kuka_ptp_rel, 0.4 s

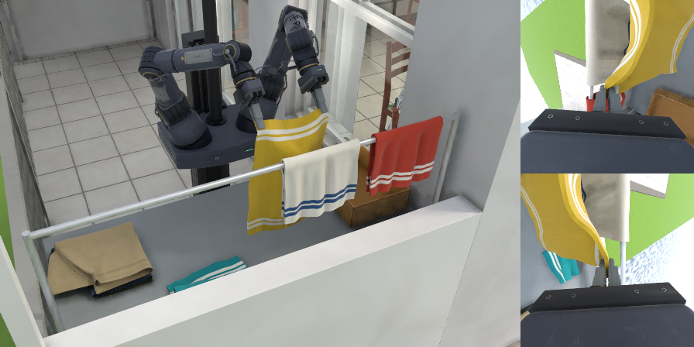R joints -3 32 46 61 -67 72 129, 632 -102 1328, 71 0 -70, 70 1 71, 4. L joints -30 27 -4 61 -36 60 -62, 632 105 1328, 71 0 -70, -70 0 -71, 4. Torso joints 568. Base. Camera 1813 -652 2143, -72 34 -60, 42 91 0

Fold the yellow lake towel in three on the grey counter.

R: GRIP(5.1)
L: GRIP(0.0)
